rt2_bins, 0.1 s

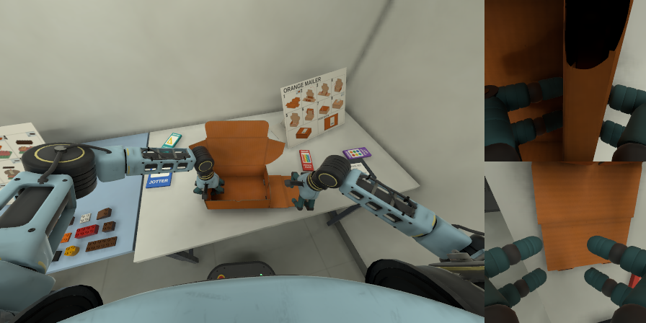R 377 -229 77, 17 14 -98, 98 -7 16, 38, tips 19 -27 112, 19 27 111, -19 27 111, -19 -27 111. L 443 105 7, -5 1 -100, 4 100 0, 4, tips 19 14 107, 19 -6 106, -19 -6 106, -19 13 107. Base. Head -4 54. Camera 127 -6 652, 59 -4 -81, -7 -100 0

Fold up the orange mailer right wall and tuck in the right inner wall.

0 125 124 118 120 119 127 167 128 128 128 128 128 128 128 128 128 128 128 128 128 128 130 128 133 128 255 128 128 128 128 128 128 128 128 128 128 128 128 128 128 128 128 128
